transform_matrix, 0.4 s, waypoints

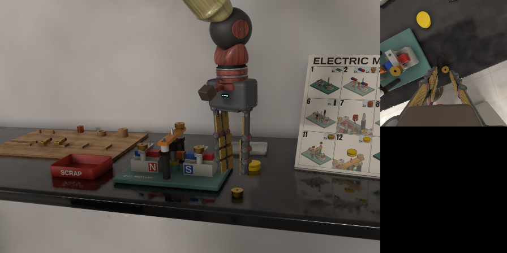R 310 -623 74, 1 -1 -100, -62 -79 0, 35. Camera -516 -565 376, 97 4 -26, 3 -100 -5
matrix: 0.785 -0.619 0.005 0.310 -0.619 -0.785 -0.006 -0.623 0.008 0.002 -1.000 0.074; gripper: 0.035

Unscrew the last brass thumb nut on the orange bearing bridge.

matrix: 0.069 -0.998 0.007 0.350 -0.998 -0.069 -0.002 -0.597 0.002 -0.006 -1.000 0.117
